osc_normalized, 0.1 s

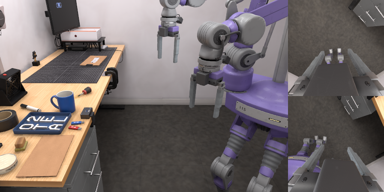R 289 -351 528, 0 0 -100, 0 -100 0, 80. L 440 -58 447, 0 0 -100, 0 -100 0, 80. Camera 1007 260 801, -61 -65 -44, -73 69 -1

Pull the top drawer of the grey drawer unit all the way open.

[0.000, 0.000, -0.059, 0.000, 0.000, 0.000, -1.00, -0.002, 0.000, -0.066, 0.000, 0.000, 0.000, -1.00]
